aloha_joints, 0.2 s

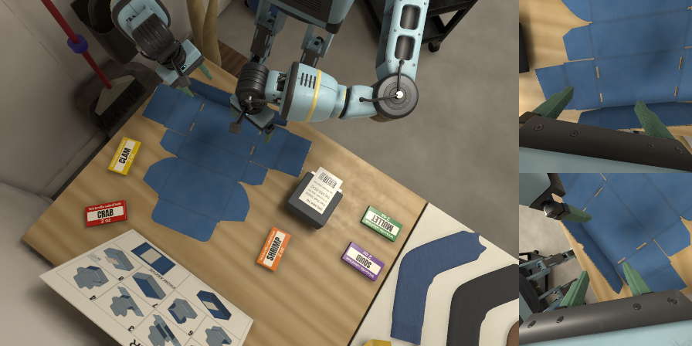R joints 69 27 -54 101 78 -100 -6, 431 -87 949, -17 30 -94, 90 -33 -27, 61. L joints 84 26 -82 100 68 -92 60, 449 91 900, 3 3 -100, -23 -97 -3, 110. Torso joints 481. Base. Camera 801 265 1766, -27 -10 -96, -48 88 4
[1.470, 0.453, -1.438, 1.752, 1.189, -1.608, 1.042, 1.00, 1.207, 0.479, -0.945, 1.765, 1.357, -1.745, -0.099, 0.55, 0.481, 0.000, 0.000, 0.000]

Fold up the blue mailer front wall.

[1.511, 0.434, -1.465, 1.791, 1.213, -1.627, 0.966, 1.00, 1.188, 0.525, -0.873, 1.722, 1.427, -1.728, -0.083, 0.55, 0.481, 0.000, 0.000, 0.000]
